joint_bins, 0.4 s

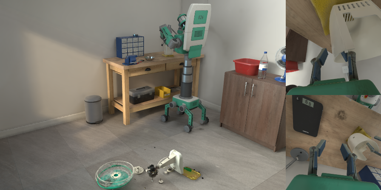R joints 127 56 68 96 -70 -98 37, 497 -403 1134, 0 0 -100, -1 100 0, 45. L joints 122 -19 36 64 -163 52 92, 496 -188 1013, -21 -53 -82, 93 -37 1, 36. Torso joints 319. Base. Camera -2069 2633 1594, 71 -62 -33, -66 -75 0

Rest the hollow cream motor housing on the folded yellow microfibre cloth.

128 128 128 128 128 128 128 99 151 134 111 137 154 146 112 79 128 128 128 128
